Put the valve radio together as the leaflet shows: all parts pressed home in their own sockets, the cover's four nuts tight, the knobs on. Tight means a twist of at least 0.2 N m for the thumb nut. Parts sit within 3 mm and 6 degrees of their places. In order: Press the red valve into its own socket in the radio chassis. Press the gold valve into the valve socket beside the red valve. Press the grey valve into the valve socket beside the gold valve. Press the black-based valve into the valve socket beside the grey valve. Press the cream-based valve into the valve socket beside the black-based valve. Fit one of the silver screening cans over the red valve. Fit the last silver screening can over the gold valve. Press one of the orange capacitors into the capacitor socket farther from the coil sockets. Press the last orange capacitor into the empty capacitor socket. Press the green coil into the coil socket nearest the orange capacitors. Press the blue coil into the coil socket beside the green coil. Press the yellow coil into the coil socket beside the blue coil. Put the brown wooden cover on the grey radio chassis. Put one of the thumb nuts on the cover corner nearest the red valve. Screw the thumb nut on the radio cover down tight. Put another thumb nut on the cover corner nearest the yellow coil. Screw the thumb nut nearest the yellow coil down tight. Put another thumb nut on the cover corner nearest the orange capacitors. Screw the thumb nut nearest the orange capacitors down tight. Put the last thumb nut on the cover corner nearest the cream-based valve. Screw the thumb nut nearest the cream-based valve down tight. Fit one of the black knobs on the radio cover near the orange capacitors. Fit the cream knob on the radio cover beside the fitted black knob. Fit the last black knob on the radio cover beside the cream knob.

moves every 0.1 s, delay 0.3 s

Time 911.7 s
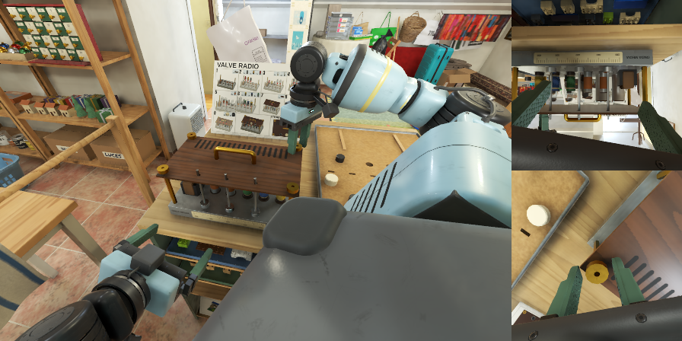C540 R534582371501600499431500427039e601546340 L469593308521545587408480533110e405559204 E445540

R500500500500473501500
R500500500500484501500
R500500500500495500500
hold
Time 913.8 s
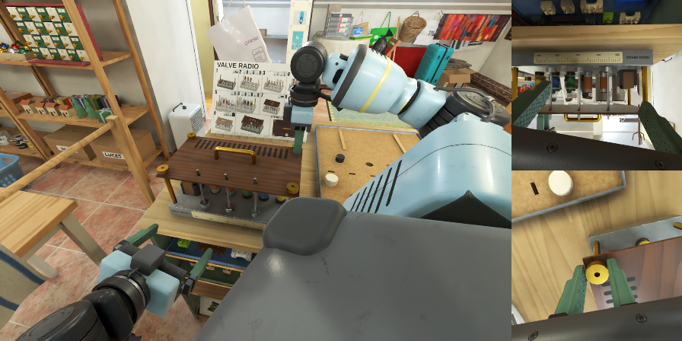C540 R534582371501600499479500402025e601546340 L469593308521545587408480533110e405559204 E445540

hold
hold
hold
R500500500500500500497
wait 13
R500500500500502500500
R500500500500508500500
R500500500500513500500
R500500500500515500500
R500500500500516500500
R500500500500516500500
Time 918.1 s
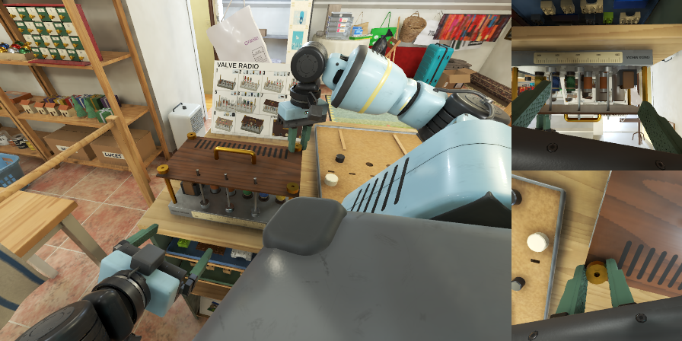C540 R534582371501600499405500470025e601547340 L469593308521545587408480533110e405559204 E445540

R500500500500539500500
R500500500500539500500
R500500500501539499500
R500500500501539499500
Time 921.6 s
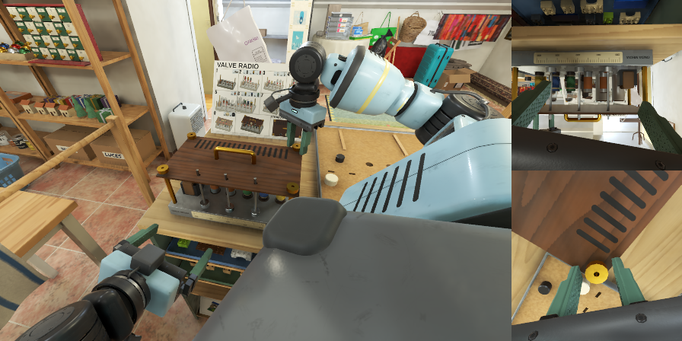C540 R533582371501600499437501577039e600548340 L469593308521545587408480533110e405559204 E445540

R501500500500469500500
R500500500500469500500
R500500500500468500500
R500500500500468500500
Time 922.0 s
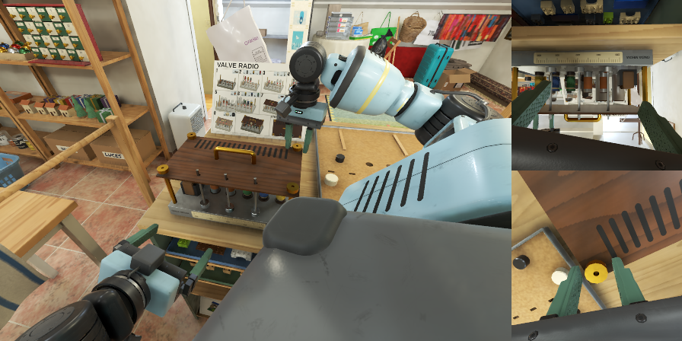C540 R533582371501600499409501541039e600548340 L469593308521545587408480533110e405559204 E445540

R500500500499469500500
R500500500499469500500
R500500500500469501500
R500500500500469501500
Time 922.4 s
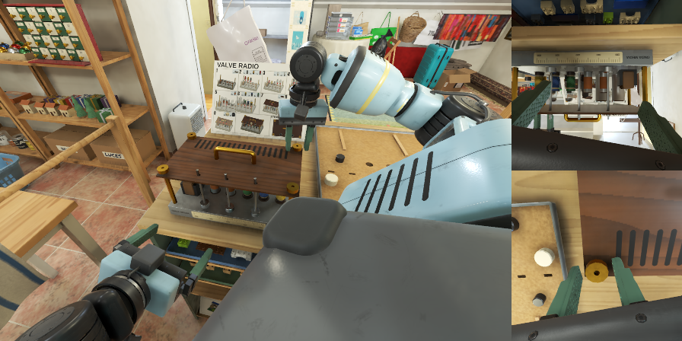C540 R534582371501600500400501495039e600548340 L469593308521545587408480533110e405559204 E445540

R501500500500469500500
R500500500500469500500
R500500499500469500500
R500500499500469500500
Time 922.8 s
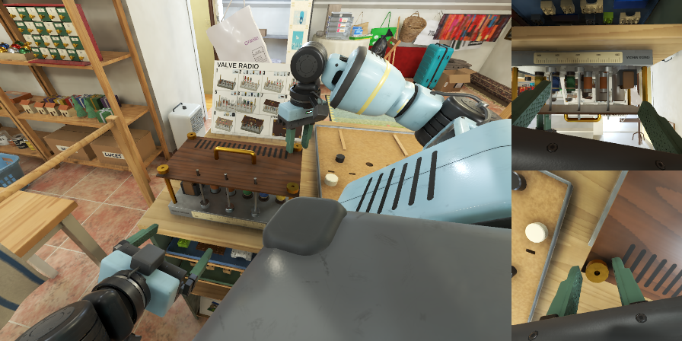C540 R534582371501600500413500451039e600549340 L469593308521545587408480533110e405559204 E445540

R500500500500469500500
R500500500499469500500
R500500500499469500500
R500500500500469500500
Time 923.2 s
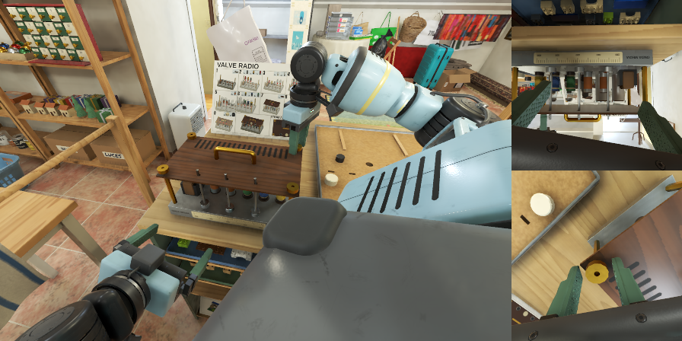C540 R534582371501600500444500417039e600549340 L469593308521545587408480533110e405559204 E445540

R500500500500469500500
R500500500500473500500
R500500500500484500500
hold
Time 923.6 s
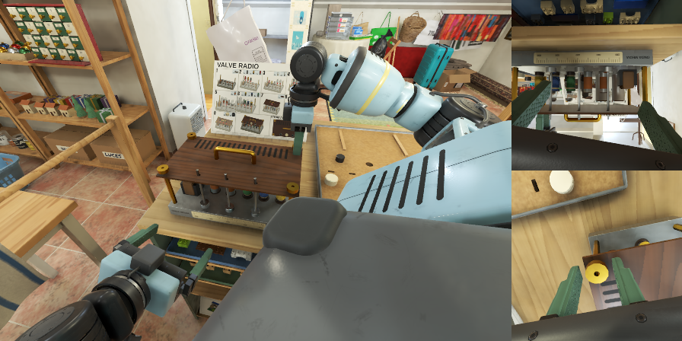C540 R534582371501600500487500401039e600549340 L469593308521545587408480533110e405559204 E445540

hold
R499500500
hold
hold
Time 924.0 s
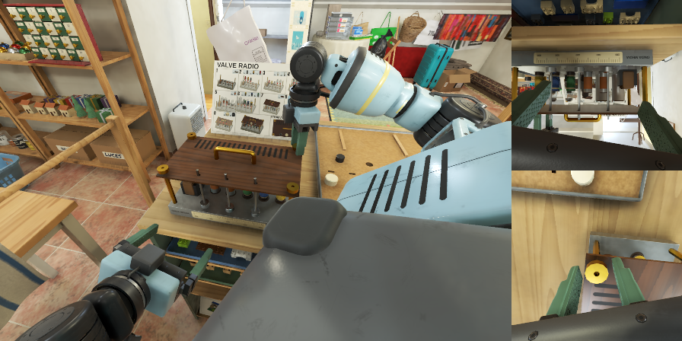C540 R534582371501600500513500401039e600549340 L469593308521545587408480533110e405559204 E445540

hold
R500500501500500500497
hold
R500500500500500500497
hold
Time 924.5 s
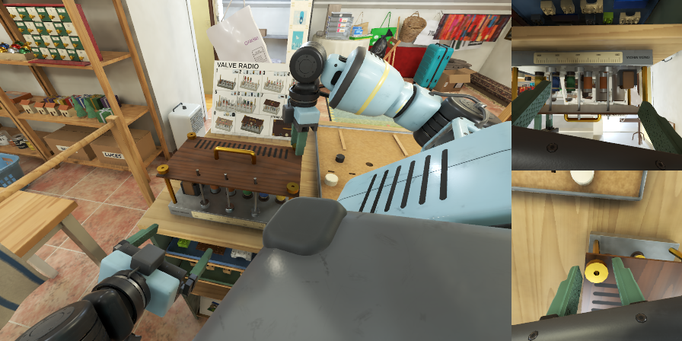C540 R533582371501600500513500401039e600549340 L469593308521545587408480533110e405559204 E445540

R500500500500500500497
hold
R500500500500500500497
hold
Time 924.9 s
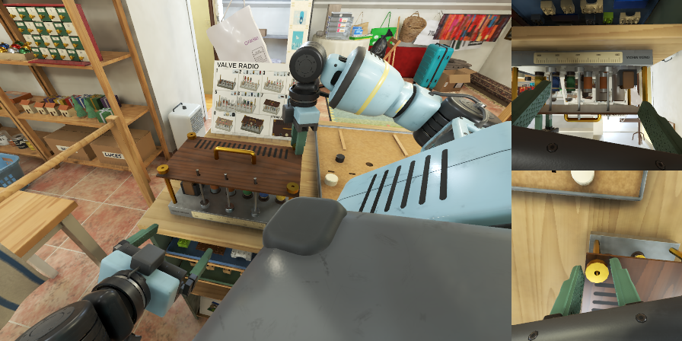C540 R533582371501600500513500401033e600549340 L469593308521545587408480533110e405559204 E445540

R500500500500500500497
hold
R500500500500500500497
hold
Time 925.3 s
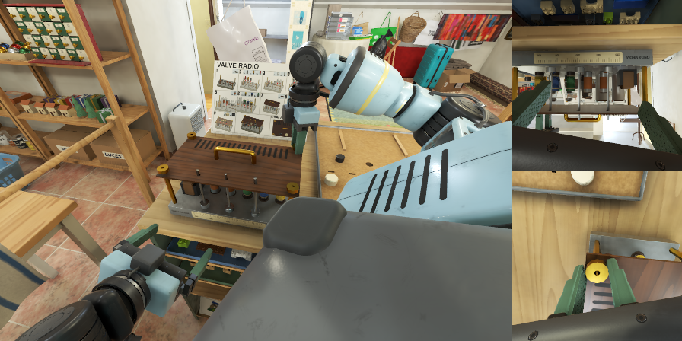C540 R533582371501600500513500401027e600549340 L469593308521545587408480533110e405559204 E445540

hold
R500500500500500500497
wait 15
R500500500500505500500
R500500500500520500500
R500500501500534500500
R500500501500539500500
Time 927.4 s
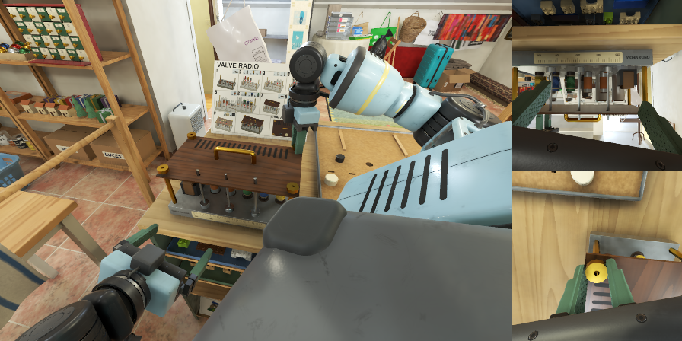C540 R533582371501600500512500401025e600549340 L469593308521545587408480533110e405559204 E445540

R500500501501540500500
R500500500501540500500
R500500500500540500500
R500500500500541499500
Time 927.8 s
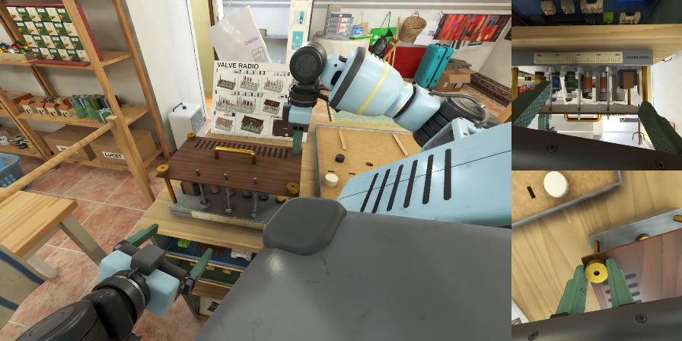C540 R533582371501600499465500406025e600549340 L469593308521545587408480533110e405559204 E445540

R501500500500541499500
R501500500500540500500
R500500500501540500500
R500500500501540499500
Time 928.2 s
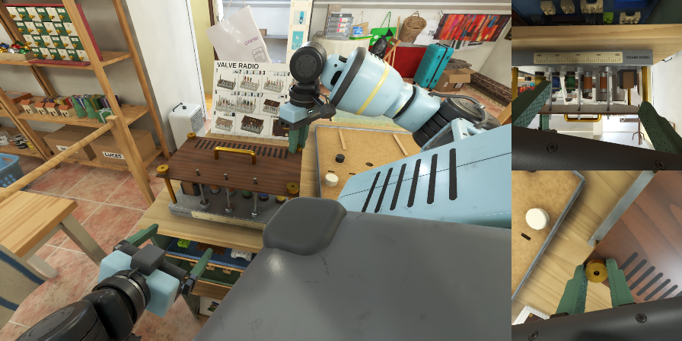C540 R533582371501600499418501443025e600549340 L469593308521545587408480533110e405559204 E445540

R501500500500540500500
R501500500500540500500
R501500500500541499500
R500500500500541499500
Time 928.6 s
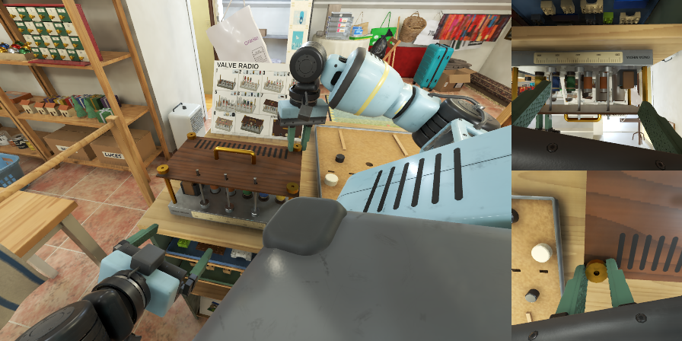C540 R533582371501600499400501498025e600550340 L469593308521545587408480533110e405559204 E445540

R500500500500540499500
R500500500500540499500
R500500500501540499500
R500500500501540499500
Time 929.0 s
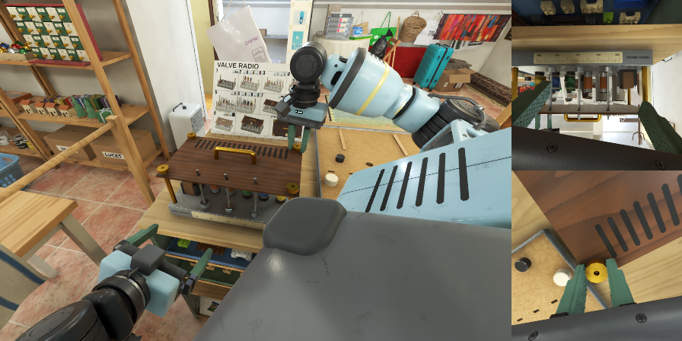C540 R533582371501600499417501555025e600550340 L469593308521545587408480533110e405559204 E445540

R500500500500540500500
R500500500500536500500
R500500500500521500500
hold
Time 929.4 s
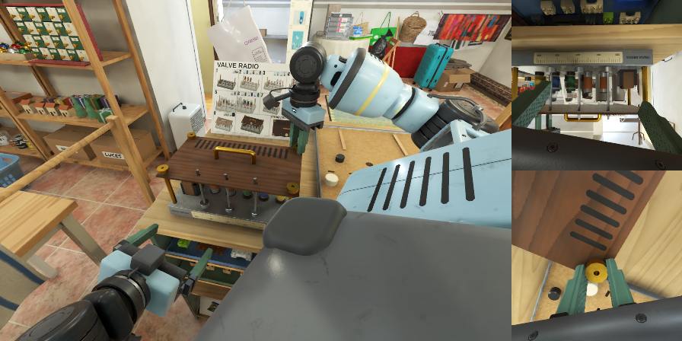C540 R533582371501600499462501592025e599550341 L469593308521545587408480533110e405559204 E445540

hold
R500500500500500500514
hold
hold
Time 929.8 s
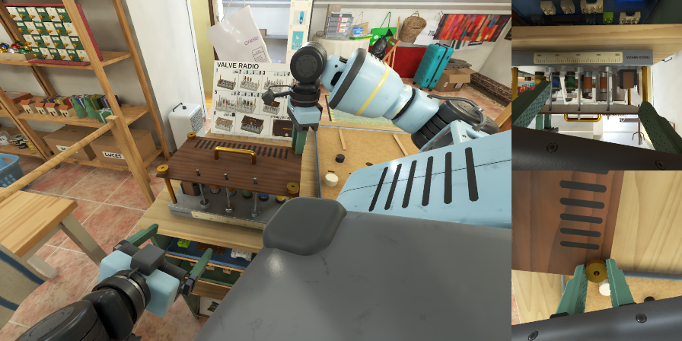C540 R533582371501600499487501599025e600551340 L469593308521545587408480533110e405559204 E445540

hold
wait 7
R500500500500496500500
R500500500500485500500
R500500500500474500500
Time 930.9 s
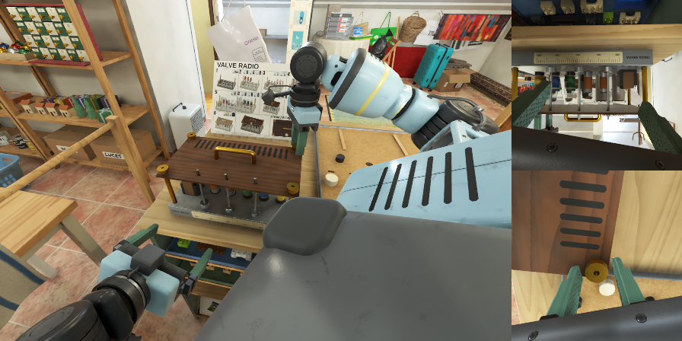C540 R533582371501600499487501599039e600551340 L469593308521545587408480533110e405559204 E445540

R500500500500469500500
R500500500500469500500
R500500500499469500500
R500500500499469500500
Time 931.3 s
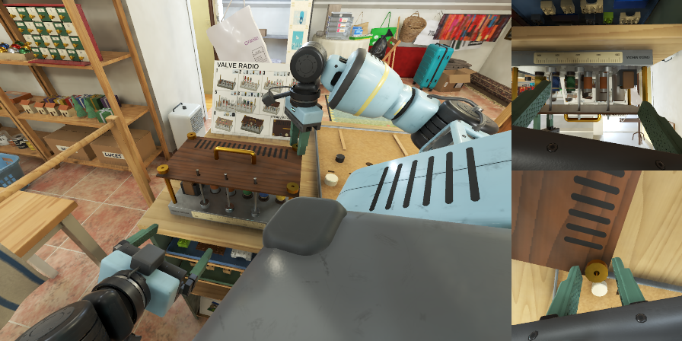C540 R533582371501600499467501594039e599551340 L469593308521545587408480533110e405559204 E445540

R500500500500469501500
R500500500500469501500
R500500500500469500500
R500500500500469500500
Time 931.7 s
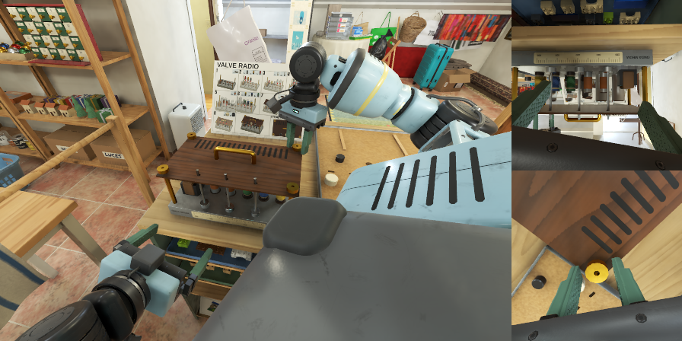C540 R533582371502600498428502570039e599551341 L469593308521545587408480533110e405559204 E445540

R500500500500469500500
R500500500500469500500
R500500500500468500500
R500500500499468500500
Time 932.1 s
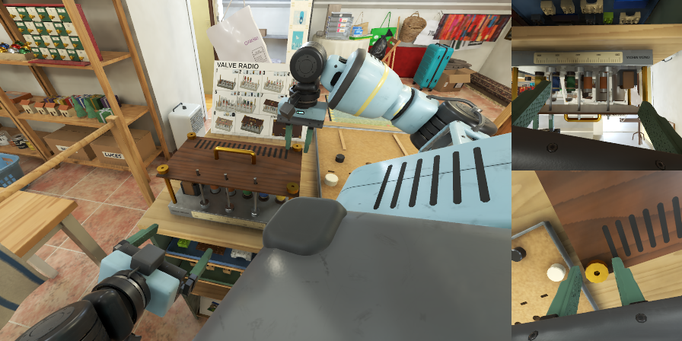C540 R533582371501600499405501530039e599551341 L469593308521545587408480533110e405559204 E445540

R500500500499469500500
R499500500500469500500
R500500500500469500500
R500500500500469500500
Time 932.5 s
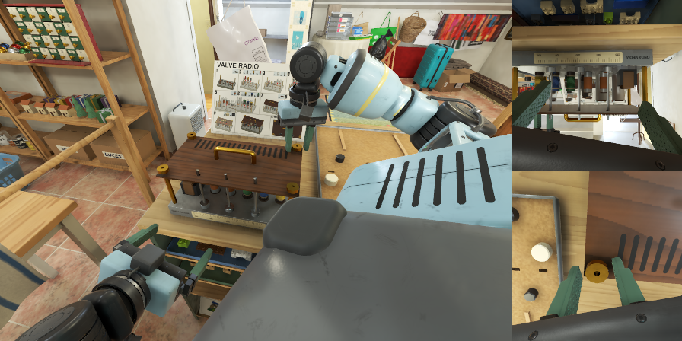C540 R534582371501600499401501483039e599551341 L469593308521545587408480533110e405559204 E445540

R500500500500469501500
R500500500500469501500
R500500500500469500500
R500500500500469500500
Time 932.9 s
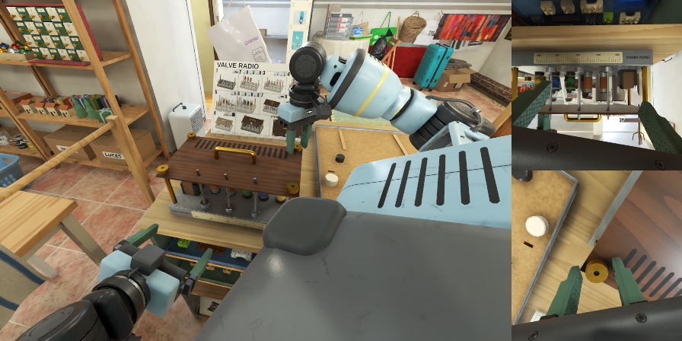C540 R534582371502600500419501441039e599551341 L469593308521545587408480533110e405559204 E445540

R500500500499469500500
R500500500499469500500
R500500500500469500500
R500500500500469500500
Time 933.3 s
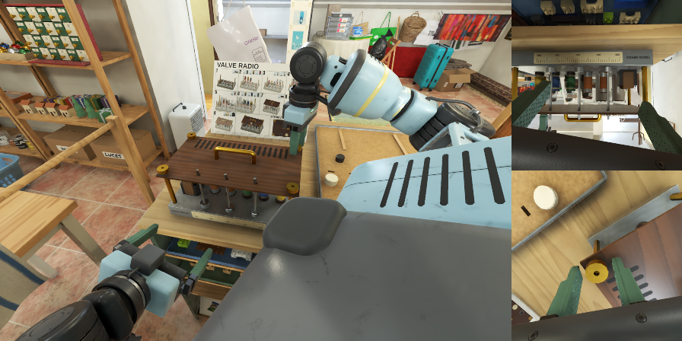C540 R533582371501600500454500411039e599552341 L469593308521545587408480533110e405559204 E445540

R500500500500473500500
R500500500500484500500
hold
hold
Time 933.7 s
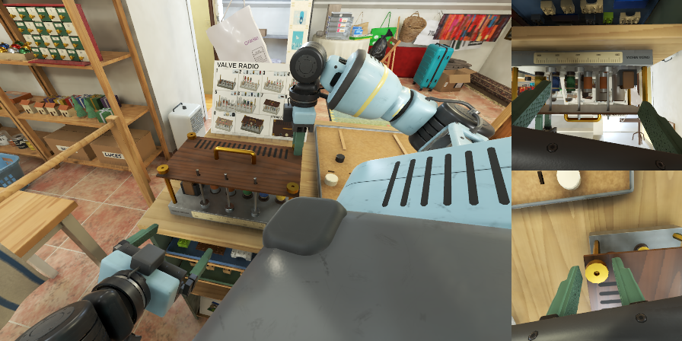C540 R534582371501600500499500400039e599552341 L469593308521545587408480533110e405559204 E445540

hold
hold
hold
hold
R500500500500500500497
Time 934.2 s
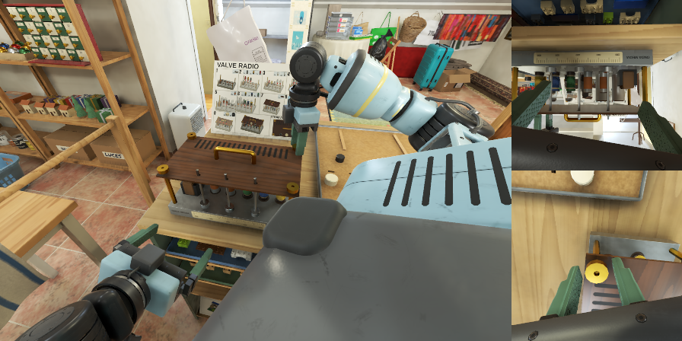C540 R534582371501600500513500401039e599552341 L469593308521545587408480533110e405559204 E445540

hold
R500500500500500500497
hold
R500500500500500500497
hold
R500500500500500500497
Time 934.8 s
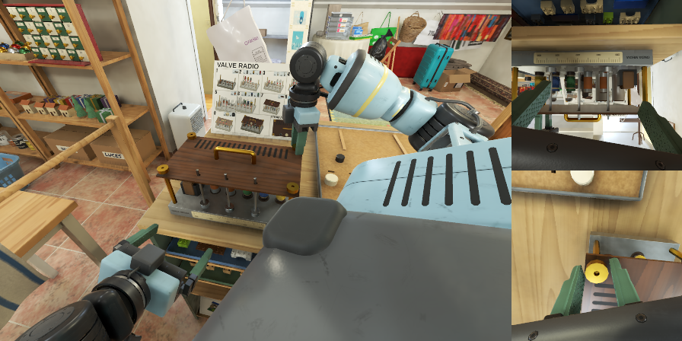C540 R534582371501600500513500401033e599552341 L469593308521545587408480533110e405559204 E445540

hold
R500500500500500500497
hold
R500500500500500500497
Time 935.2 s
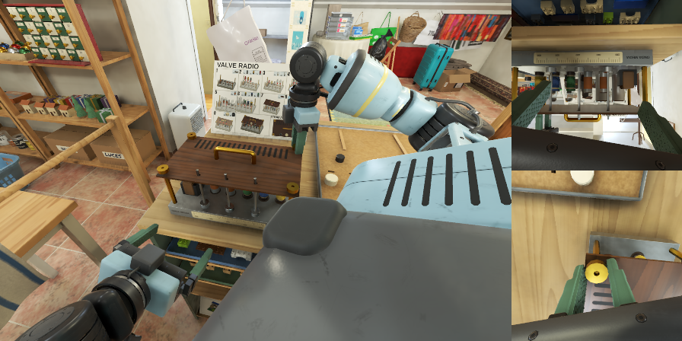C540 R534582371501600500513500401027e599552341 L469593308521545587408480533110e405559204 E445540

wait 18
R500500500500505500500
R500500500500520500500
R500500500500534500500
R500500500500539500500
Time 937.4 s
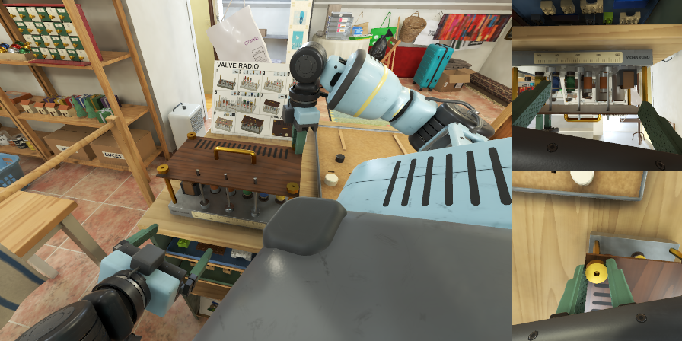C540 R534582371501600500513500401025e599552341 L469593308521545587408480533110e405559204 E445540

R500500500501540500500
R500500500501540500500
R500500500500540499500
R500500500500541499500
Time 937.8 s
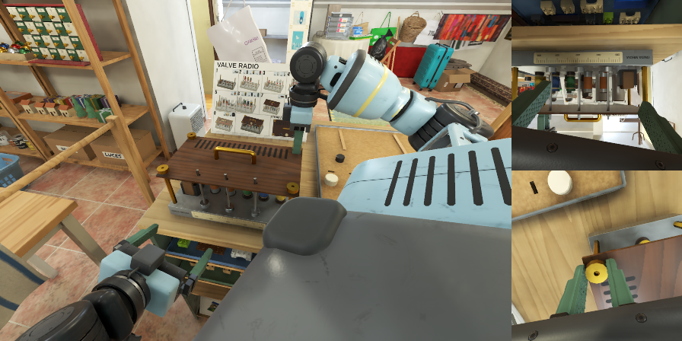C540 R534582371501600499472500404025e599552341 L469593308521545587408480533110e405559204 E445540

R500500500500541500500
R500500500501540500500
R500500500501540499500
R500500500500540500500
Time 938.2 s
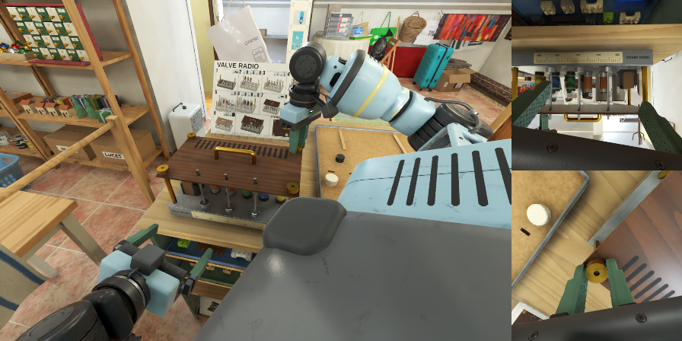C540 R534582371501600499422501437025e599552341 L469593308521545587408480533110e405559204 E445540

R500500500500540500500
R500500500500540499500
R500500500500540499500
R500500500500541500500
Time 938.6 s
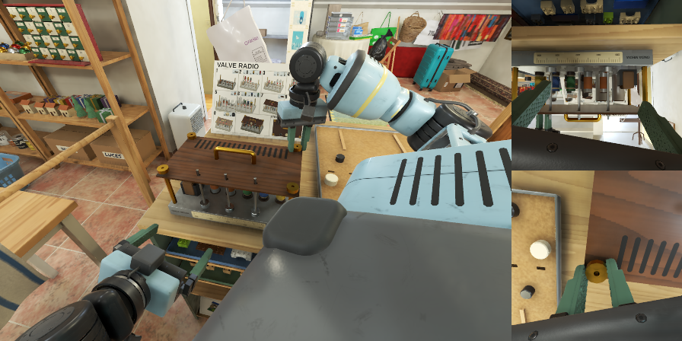C540 R533582371501600499400501491025e599553341 L469593308521545587408480533110e405559204 E445540

R500500500501541500500
R500500500501540499500
R500500500500540499500
R500500500500540500500
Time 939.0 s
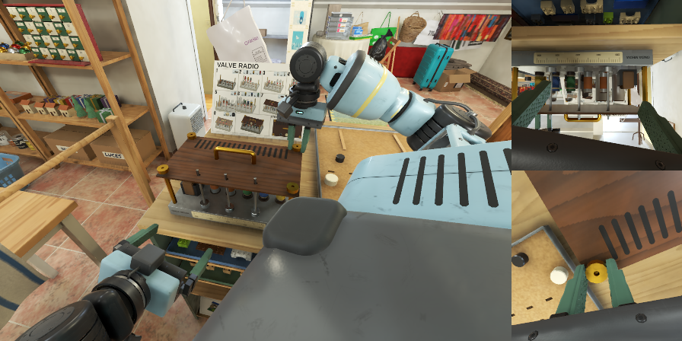C540 R533582371501600499413502549025e599553341 L469593308521545587408480533110e405559204 E445540

R500500500500540500500
R500500500500535500500
R500500500500521500500
hold
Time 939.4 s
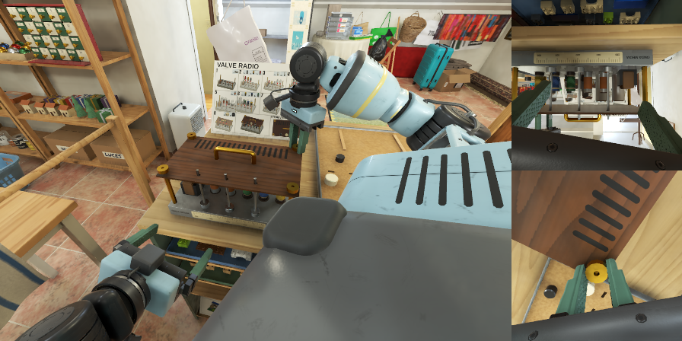C540 R533582371501600499456502590025e598554341 L469593308521545587408480533110e405559204 E445540

hold
R500500500500500500514
hold
hold
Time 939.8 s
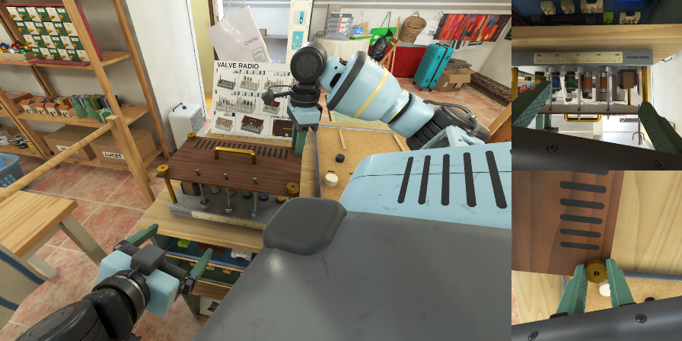C540 R533582371500600498487502599025e599554341 L469593308521545587408480533110e405559204 E445540

hold
hold
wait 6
R500500500500496500500
R500500500500485500500
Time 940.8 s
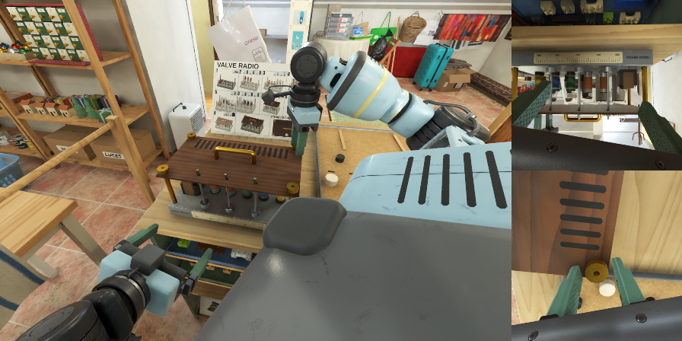C540 R533582371500600498488502599039e599554341 L469593308521545587408480533110e405559204 E445540

R500500500500474500500
R500500500500469500500
R500500500500469500500
R500500500500469500500
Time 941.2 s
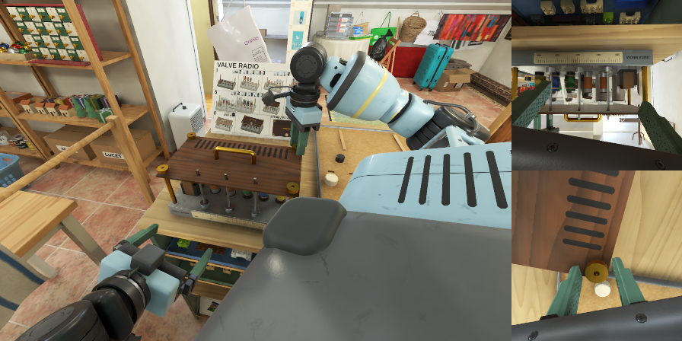C540 R533582371500600498473502596039e599554341 L469593308521545587408480533110e405559204 E445540

R500500500499469500500
R500500500499469500500
R500500500500469501500
R500500500500469501500
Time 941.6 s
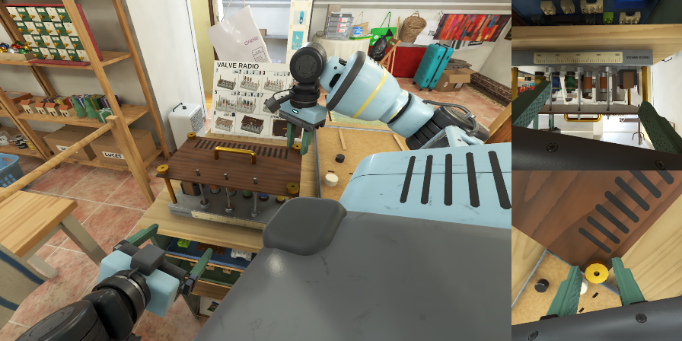C540 R533582371501600499432502574039e598554341 L469593308521545587408480533110e405559204 E445540

R500500500500469500500
R500500500500469500500
R500500500500469500500
R500500500499469500500
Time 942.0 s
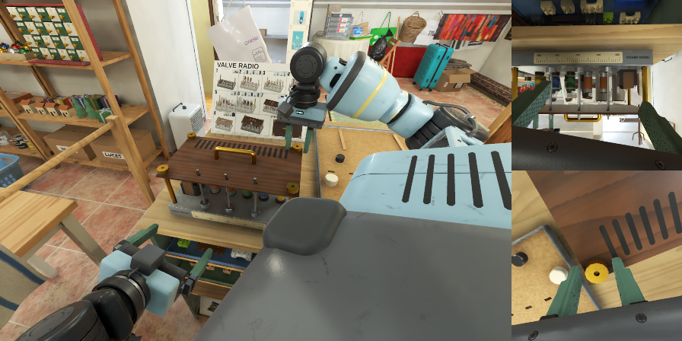C540 R533582371501600499407501536039e598554341 L469593308521545587408480533110e405559204 E445540

R500500500499468500500
R500500500500469500500
R500500500500469500500
R500500500500469501500
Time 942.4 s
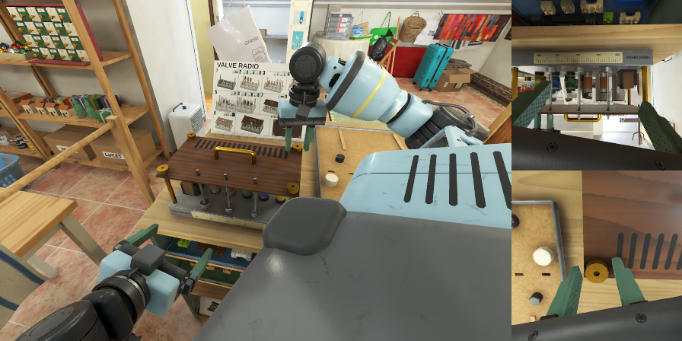C540 R533582371502600499401501490039e598554341 L469593308521545587408480533110e405559204 E445540

R500500501500469501500
R501500501500469500500
R500500500500469500500
R500500500500469500500
